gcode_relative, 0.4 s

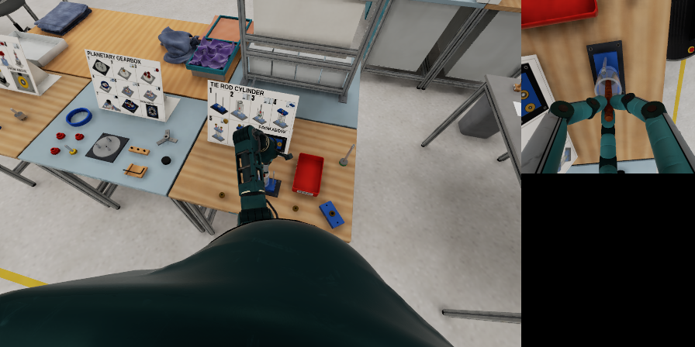R 547 99 972, 0 0 -100, -76 65 0, 6, tips 0 -11 152, 10 6 152, -9 5 152. Base. Camera 95 14 1720, 48 11 -87, 21 -98 0

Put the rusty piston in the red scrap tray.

G91 G1 X0.0 Y0.0 Z10.3 A0.0 B0.0 C0.0 S5.5
